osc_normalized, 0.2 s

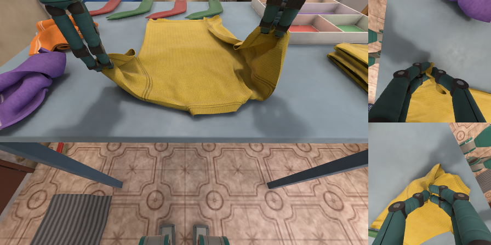R 428 -148 122, 0 0 -100, -83 56 0, 0, tips 0 -8 144, 12 7 145, -12 7 146. L 424 162 62, 0 0 -100, 95 31 0, 0, tips 0 9 147, 12 -6 148, -12 -4 148. Base. Head 0 56. Camera 179 0 209, 56 0 -83, 0 -100 0

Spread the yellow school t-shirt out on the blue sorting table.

[-0.001, -0.129, 0.006, -0.001, -0.002, -0.095, 1.00, 0.000, 0.000, 0.000, 0.000, 0.000, 0.000, 0.000, 0.000, 0.000, 0.003, 0.022, 0.004, -0.001, 0.000, -0.013, 1.00, 0.000, 0.000, 0.000, 0.000, 0.000, 0.000, 0.000, 0.000, 0.000, 0.000, 0.000, 0.000, 0.000, 0.000]
